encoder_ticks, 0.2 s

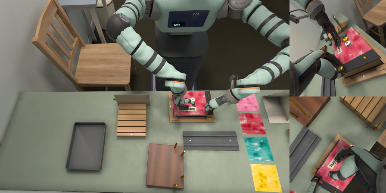R joints 126 44 -117 97 135 -46 173, 549 1 92, 17 80 -57, -12 -56 -82, 35, tips 12 15 104, 20 63 105, 5 64 106. L joints 86 60 -69 98 115 -61 -3, 554 101 74, -1 2 -100, -31 95 2, 11, tips 13 -28 104, 20 -53 105, 5 -50 105. Torso joints 151. Base. Camera 892 -163 883, -45 -6 -89, -2 100 -5
3484,2551,721,3150,3587,1521,4015,35,12,15,104,20,63,105,5,64,106,3024,2733,1267,3162,3357,1356,2010,11,13,-28,104,20,-53,105,5,-50,105,151,0,0,2048

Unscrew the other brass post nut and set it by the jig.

3478,2551,721,3150,3582,1529,4012,40,12,15,104,20,63,105,5,74,107,3072,2767,1189,3284,3052,1403,2533,0,13,-41,101,20,-47,103,5,-45,103,150,0,0,2048
